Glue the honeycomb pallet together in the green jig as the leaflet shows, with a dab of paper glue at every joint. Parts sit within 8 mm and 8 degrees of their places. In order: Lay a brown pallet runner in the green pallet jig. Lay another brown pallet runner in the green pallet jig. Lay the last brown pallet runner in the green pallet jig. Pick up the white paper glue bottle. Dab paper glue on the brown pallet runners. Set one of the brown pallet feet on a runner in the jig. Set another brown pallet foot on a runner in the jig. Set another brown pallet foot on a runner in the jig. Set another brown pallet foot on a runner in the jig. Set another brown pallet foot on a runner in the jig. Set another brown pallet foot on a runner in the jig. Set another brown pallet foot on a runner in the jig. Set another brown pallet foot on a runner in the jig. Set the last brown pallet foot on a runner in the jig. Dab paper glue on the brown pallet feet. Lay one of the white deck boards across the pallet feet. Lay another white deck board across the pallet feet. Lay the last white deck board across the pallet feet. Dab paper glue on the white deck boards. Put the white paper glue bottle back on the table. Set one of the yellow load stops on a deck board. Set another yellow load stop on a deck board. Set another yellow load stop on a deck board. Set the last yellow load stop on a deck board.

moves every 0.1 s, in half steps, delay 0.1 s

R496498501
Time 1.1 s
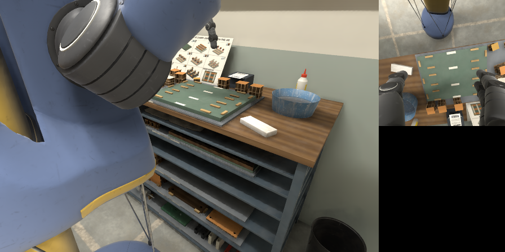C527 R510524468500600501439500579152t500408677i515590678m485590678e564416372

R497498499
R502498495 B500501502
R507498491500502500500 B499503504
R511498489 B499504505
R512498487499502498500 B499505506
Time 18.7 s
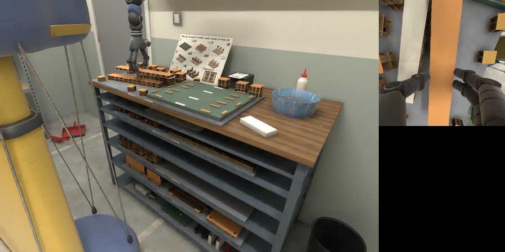C527 R433573565500600501452500413051t500463676i515536678m485535678e508422526

R623492453497508499500e597486418
R620492454499508498500e590488417
R622494454499506498500e587492411
R624490455500506500500e586490403
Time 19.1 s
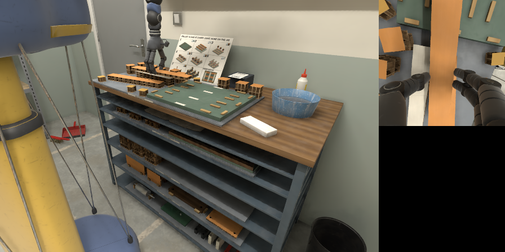C527 R459572555500600500447500415051t500463676i515536678m485535678e528419510

R625492452500506500500e582492398
R623492453500506500500e572494400
R623492453499508498500e566496401
R624490455499508498500e561498398
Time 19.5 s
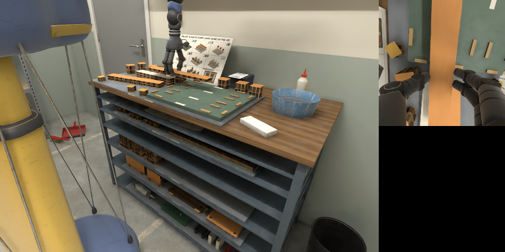C527 R486571546499600501444500417051t500463676i515536678m485535678e545416489

R623492453499506498500e557500395
R623494453499506498500e549504401
R620496454499506498500
R617506458499506498500e548546393
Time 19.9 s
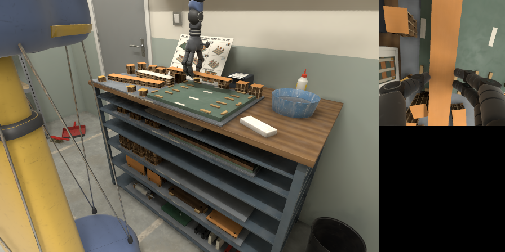C527 R513570537500600500440500420051t500463676i515536678m485535678e558416467

R605520460500506500500e545582392
R571534472e531584425
R528538489e512568471
R500528500e502546499
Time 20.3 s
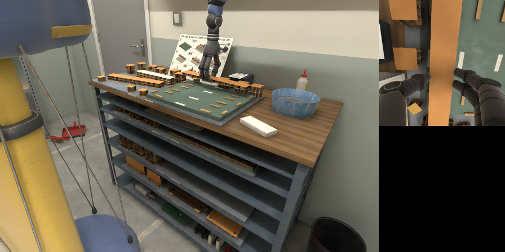C527 R532575530499600500437499422051t500463676i515536678m485535678e566428446

R494516502e503528497
Re502512495
hold
hold
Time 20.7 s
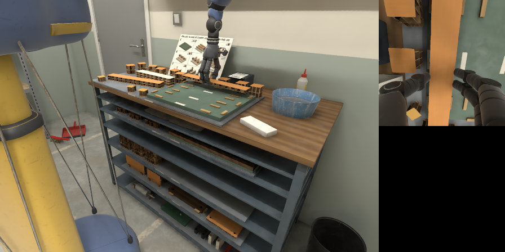C527 R532579530499600500437499422051t500463676i515536678m485535678e567434445

hold
hold
hold
R496496500
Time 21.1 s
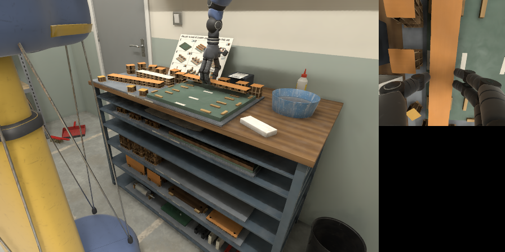C527 R532579530499600500437500422051t500463676i515536678m485535678e567434445

R494496500
hold
hold
hold
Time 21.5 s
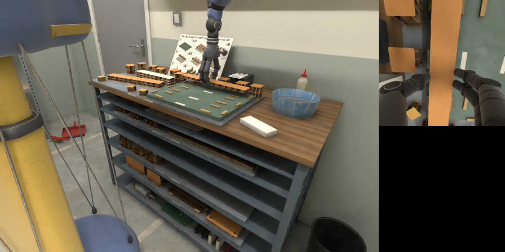C527 R531579531499600500437500422051t500463676i515536678m485535678e567434446

R502506495491502510500e501522504
R505514491484502519500
R504518494488500518500e497532510
R500514500493500509500
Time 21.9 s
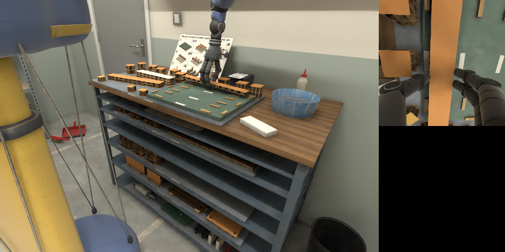C527 R532581529491599493437489423051t500463676i515536678m485535678e567437446

R500508496
R502502495
R503500492
R503502492499500498500
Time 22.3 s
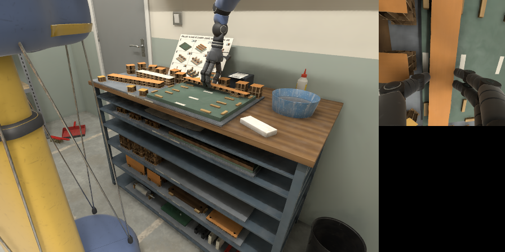C527 R533583529489599491437486423051t500463676i515536678m485535678e566439447

R501506497499500496500
R496508501498498494500
R495504504
R496500506501500497500
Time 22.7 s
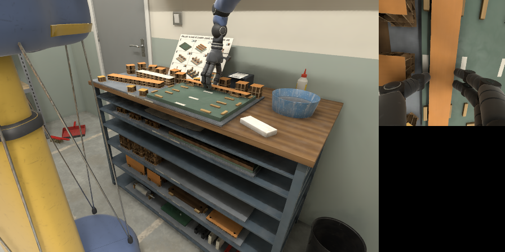C527 R533585529491599490438487423050t500463676i515536678m485535678e566440449

R500500504505500496500
R499502503510500492500
R495502498513500490500
R494502496513500489500
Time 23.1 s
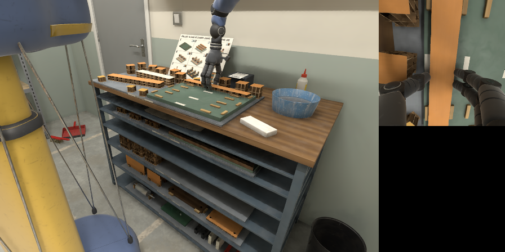C527 R534585529496600494437493423050t500463676i515536678m485536678e566440448

R494500496510500492500
R492498497
hold
hold
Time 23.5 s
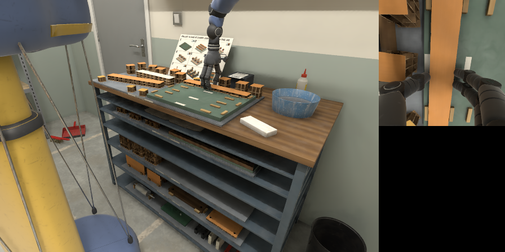C527 R533586529500600500437500422051t500463676i515536678m485536678e567441444

R496498500
hold
R497496499
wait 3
Rt500514497i500488498m500488498
R496496500t500506499i500495499m500495499
R494496500t500499500i500501500m500501500
Rt500498500i500502500m500502500
Rt500497500i500503500m500503500
R496498501t500497500i500504500m500504500
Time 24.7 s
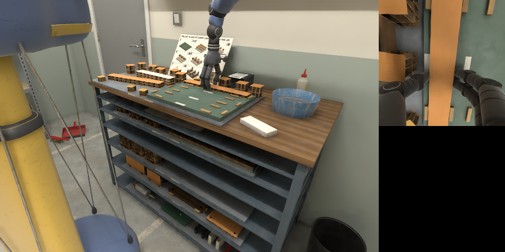C527 R533586529500600500437500422054t500460676i515537678m485537678e567441444

Rt500494500i500506500m500506500
Rt500496500
Rt500497500
Rm500502500
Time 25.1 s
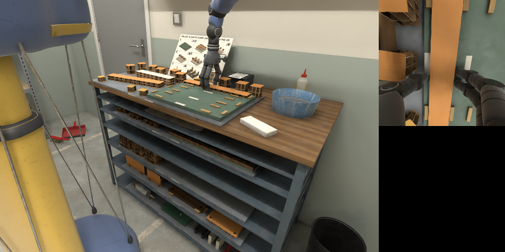C527 R533586529500600500437500422064t500456676i515542678m485542678e567441445

R497494497
R497478497
R494458500
R462448513500498500500
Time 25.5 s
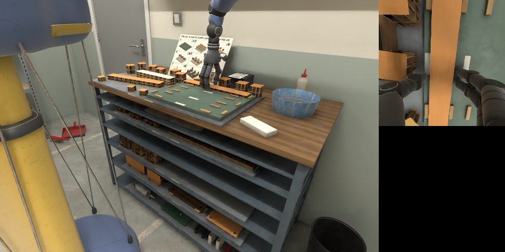C527 R533584529500600500437500422066t500455676i515543678m485544678e567440444

R420452526500496500500e490484545
R388466538499494498500e478490580
R374478546499494498500e471500594
R370490546498494501500e465506600
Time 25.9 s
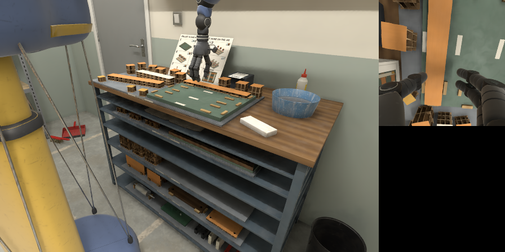C527 R516575536501600501439501421066t500455676i515543678m485544678e565437451

R371492543498494501500e460506600
R373492544500494500500e452506605
R373492544500492500500e448506602
R371492545501492502500e443508600
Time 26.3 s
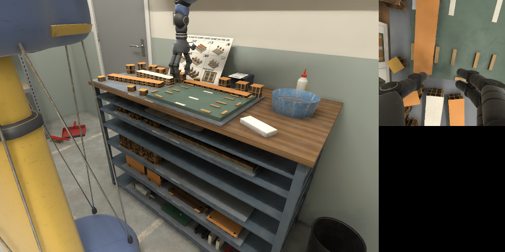C527 R489574545501600500443500418066t500455676i515543678m485544678e556437473

R370492546501494502500e435514601
R371494545500494500500e432514598
R371494543500494500500e426512596
R371494545500494500500e419512595
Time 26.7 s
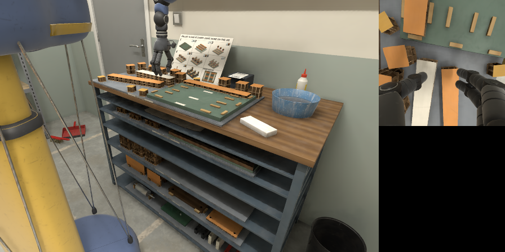C527 R466574554500600500446500416066t500455676i515543678m485544678e542439495

R371492545500494500500e417512589
R371494545500494500500e413512584
R371494543500492500500e406508583
R371494545503492501500e402510578
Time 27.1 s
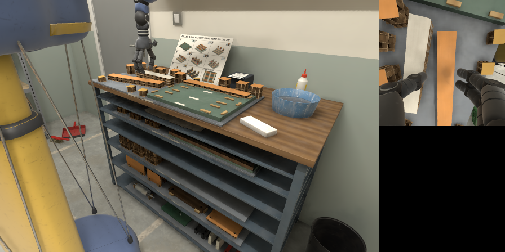C527 R436573564500600499451500413066t500455676i515543678m485544678e524441515

R379498542502494499500e406512567
R411504531
R450522516500498500500
R484522504
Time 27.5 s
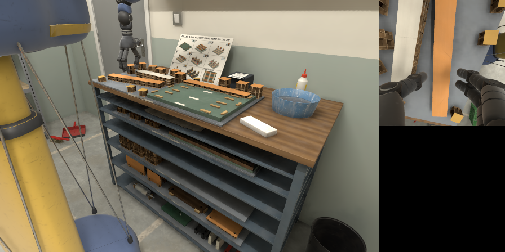C527 R414574572501600499454500411066t500455676i515543678m485544678e504443530

R497512499
R499504498
hold
hold
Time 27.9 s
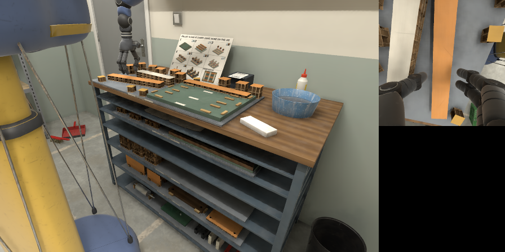C527 R414577572500600500454500411066t500455676i515543678m485544678e502445531

hold
hold
hold
hold
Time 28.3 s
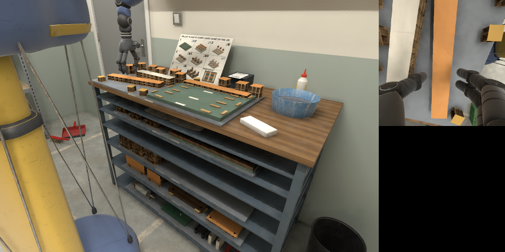C527 R413577572500600500454500411066t500455676i515543678m485544678e502445531

R502498495
hold
R500498496
hold
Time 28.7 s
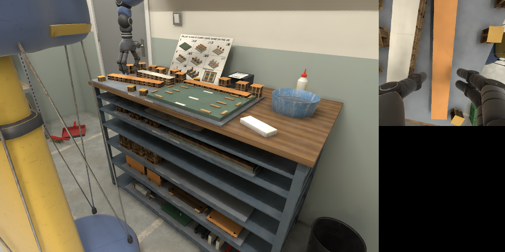C527 R414577572500600500454500411066t500455676i515543678m485544678e503445530

hold
R499508498
R501520497
R500536496500498500500
R501542497
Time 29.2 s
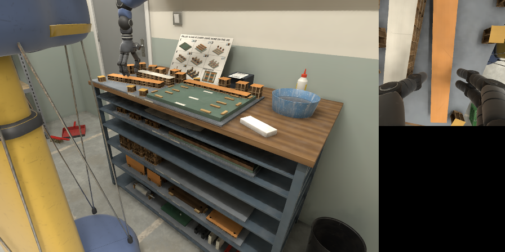C527 R415580572500600500454500411066t500455676i515543678m485544678e503447530

R499538498
R497526497
R497512499
hold
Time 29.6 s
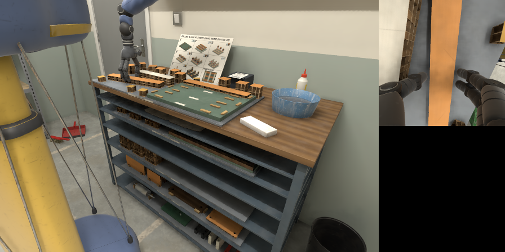C527 R415587571500600499455500411066t500455676i515543678m485544678e502452530

hold
Rt500504500i500496500m500496500
Rt500505500i500495500m500495500
Rt500505500
Rt500505500i500495500m500495500
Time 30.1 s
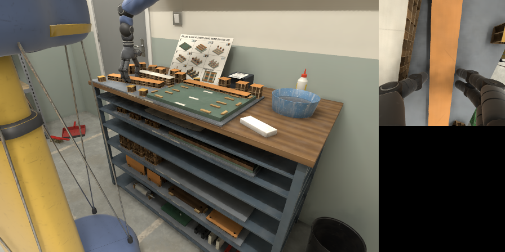C527 R415587571500600500455500411061t500457676i515541678m485541678e502453530

Rt500505500i500495500m500495500
Rm500495500
Rt500506499i500496499
Rt500517495i500487497m500488497
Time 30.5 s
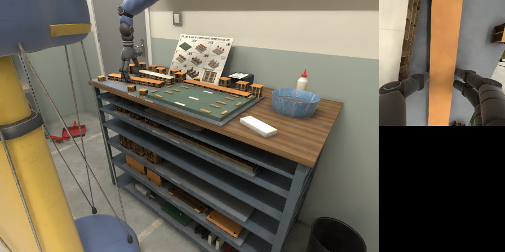C527 R415587571500600500455500411053t500461677i515537678m485537678e502453530

Rt500528491i500480495m500480495
Rt500525492i500481495m500482495
Rt500523493m500481495
Rt500521494i500482496m500482496
Rt500520495i500483496m500483496
Rt500519495m500484496
Ri500484497m500485497
hold
R495498498t500518496i500485497
hold
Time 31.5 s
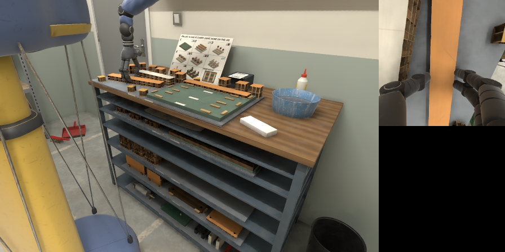C527 R415588571500600500455500411050t500464676i515536678m485536678e502453530

hold
Rt500517496i500486497m500486497
Rm500487497
R497486499t500516496i500487497m500488497
R497468499
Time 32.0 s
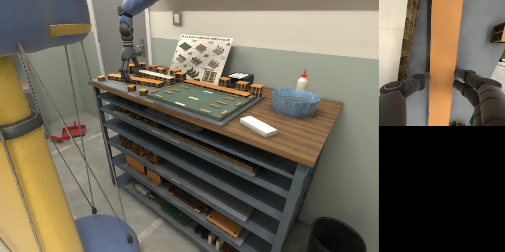C527 R415587571500600500455500411051t500463676i515536678m485536678e502453530

R518454486500502500500e527466487
R555454461500504500500
R587462437500506500500
R600476428500506500500
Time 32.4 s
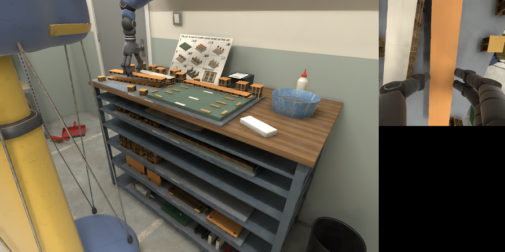C527 R422579566500600500453500412051t500463676i515536678m485536678e508447527

R604486426500506500500e597486420
R602492427498506501500e593486415
R600492428498506501500e594488407
R600492428498508501500e586490403
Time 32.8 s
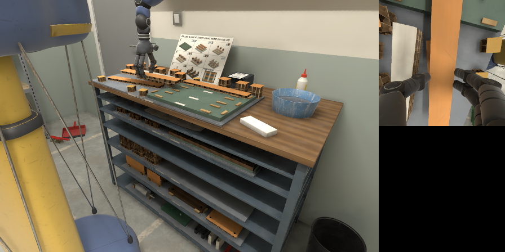C527 R442577553500600501450500413051t500463676i515536678m485536678e529443510

R604494426499508498500
R604492426499506498500
R603492424499506498500
R603492424498506501500e571490377
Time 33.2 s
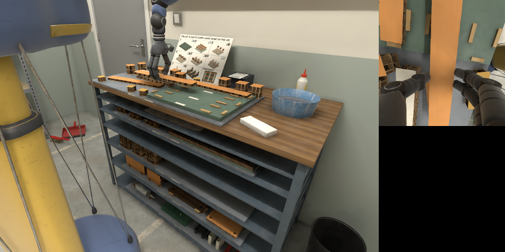C527 R467576537500600501445501416051t500463676i515536678m485536678e547441489

R604492426498508501500e566486373
R603492429500508500500e558488369
R603492429499508498500
R602496427499506498500
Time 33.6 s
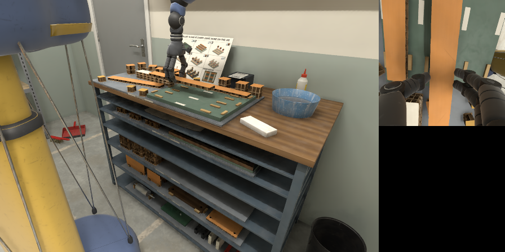C527 R489575522499600501441500419051t500463676i515536678m485536678e561438462

R603492429499506498500e538496362
R599500428500506500500e528496366
R575510446500506500500
R539526469
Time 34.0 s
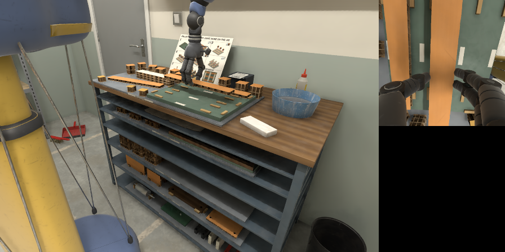C527 R511575507499600501437500422051t500463676i515536678m485536678e569437434

R510526492
R498518501
R496506501
hold
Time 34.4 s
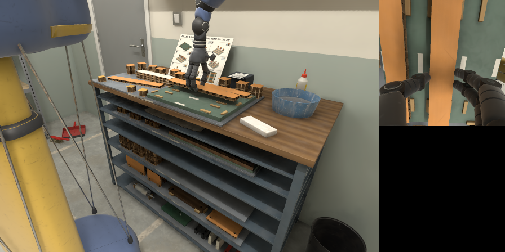C527 R514580505499600500437500423051t500463676i515536678m485536678e570440429

hold
hold
hold
R498504501491500510500
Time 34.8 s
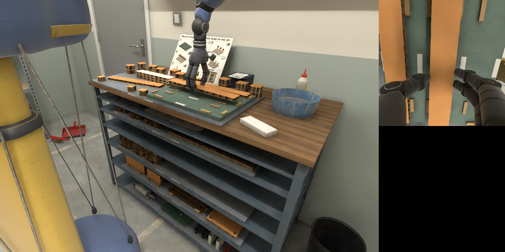C527 R514580504500600500437500423051t500463676i515536678m485536678e570440429

R500512500485500521500
R500516500488500518500
R499514498493500509500
R500508496
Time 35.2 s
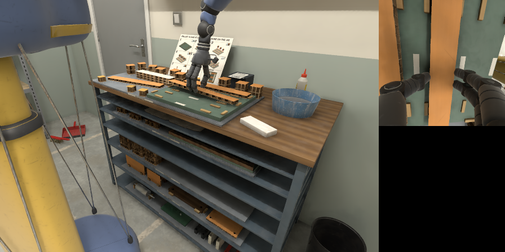C527 R514583505489599492437487423051t500463676i515536678m485536678e570441431

R502502495
R503502492499500498500
R501502493
R499504498497500497500
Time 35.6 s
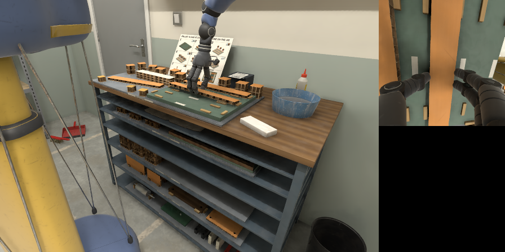C527 R515584504489599491437486423051t500463676i515536678m485536678e570441431

R498508501496500495500
R499506503
R500504504501500497500
R501504502507500495500t500516496i500484497m500485497
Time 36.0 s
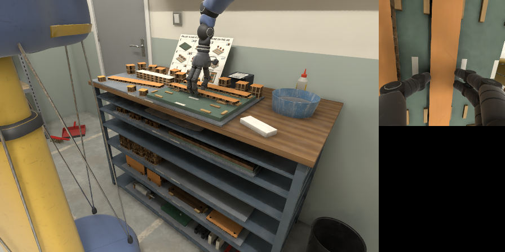C527 R515585504491599490437486423050t500464676i515537678m485537678e569442434

R498506501510500492500m500484496
R497506497512500491500t500517496i500483496
R494506496513500490500
R494504496510500492500
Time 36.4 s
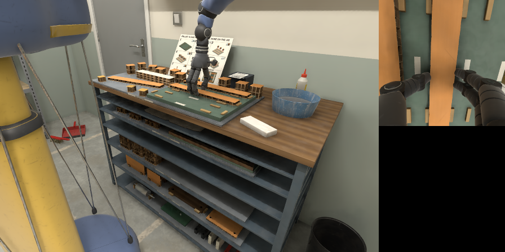C527 R516586505497600497437496423050t500464676i515537678m485537678e570442432

R494502496
hold
hold
R497496499500500500500
hold
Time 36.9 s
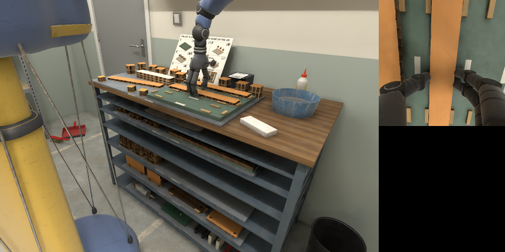C527 R515586504501600500437500423050t500464676i515536678m485536677e570443430

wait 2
Rt500515497i500487498m500487498
R497498499t500506499i500495499m500495499
R497500499t500499500i500501500m500501500
Rt500498500i500502500m500502500
Rt500497500i500503500m500503500
R497500499t500496500i500504500m500504500
Rt500493500i500507500m500507500
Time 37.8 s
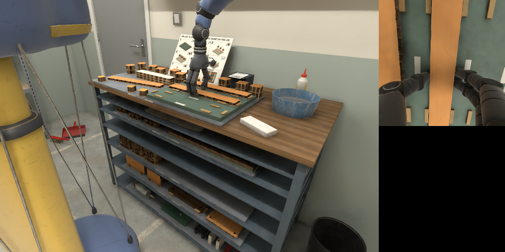C527 R515586504500600500437500423055t500461676i515539678m485539678e570443430

Rt500492500i500507500m500507500
Rt500492500i500507500m500507500
Ri500505501
R497498497t500496501i500504501m500504501
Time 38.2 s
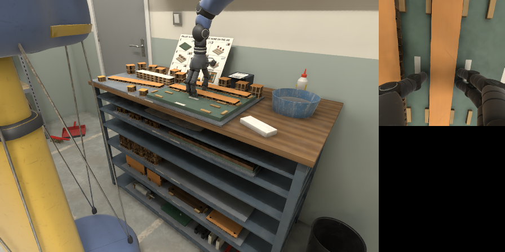C527 R515586504500600500437500423069t500453676i515545677m485545677e570443430

R497484497t500500501i500501501m500500501
R493464499t500508500i500495500m500494500
R468452517500498500500t500516498i500488499m500487499
R435452541500496500500t500501500i500499500m500499500
